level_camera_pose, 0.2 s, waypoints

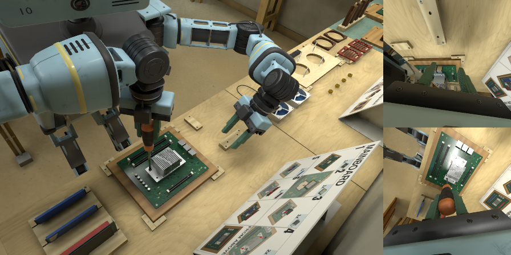R -64 514 430, -1 100 -2, 99 1 -14, 29. L 168 628 524, -50 85 -19, 36 0 -93, 53. Base. Camera 721, 6 75 66, 100 -8 0
R484628358499600498599501486029 L542657381450585481536500407053 B500500500

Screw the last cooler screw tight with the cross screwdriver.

R484627357499600498599501486000
